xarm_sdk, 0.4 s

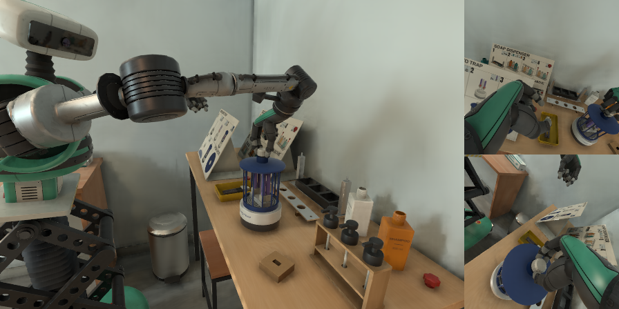R 584 -264 236, 0 1 -100, -5 100 1, 22, tips 15 28 124, 24 66 125, 6 64 124, -9 40 63, -21 39 57. L 506 54 326, 21 -74 -64, -96 -27 0, 17, tips 15 -25 124, 16 -69 125, 7 -43 74, -10 -40 66, -22 -39 60. Camera 211 -812 442, 42 85 -31, 90 -44 0
right.set_servo_cartesian([583.6, -263.9, 235.5, 179.3, 0.0, -176.9])
right.set_gripper_position(191)
right.move_thumb(14.6, 28.3, 123.9)
right.move_index(24.0, 65.6, 125.3)
right.move_middle(5.7, 64.1, 123.9)
right.move_ring(-9.5, 40.3, 63.0)
right.move_little(-21.1, 39.4, 56.7)
left.set_servo_cartesian([505.7, 54.2, 325.6, -179.8, -50.5, -74.8])
left.set_gripper_position(147)
left.move_thumb(15.1, -24.6, 123.9)
left.move_index(15.5, -69.1, 125.3)
left.move_middle(6.5, -43.2, 73.8)
left.move_ring(-9.9, -40.3, 65.9)
left.move_little(-21.6, -39.3, 59.6)

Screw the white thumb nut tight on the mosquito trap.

right.set_servo_cartesian([584.6, -264.3, 231.0, 179.7, -0.2, -206.0])
right.set_gripper_position(58)
right.move_thumb(17.7, 55.4, 114.3)
right.move_index(22.0, 52.4, 121.2)
right.move_middle(6.1, 55.5, 120.8)
right.move_ring(-10.0, 40.3, 59.5)
right.move_little(-20.3, 40.0, 54.0)
left.set_servo_cartesian([506.5, 54.4, 325.2, -179.9, -50.5, -74.7])
left.set_gripper_position(148)
left.move_thumb(15.3, -25.2, 123.9)
left.move_index(15.4, -68.8, 125.3)
left.move_middle(5.7, -43.7, 74.0)
left.move_ring(-9.9, -40.3, 65.3)
left.move_little(-21.2, -38.6, 59.0)
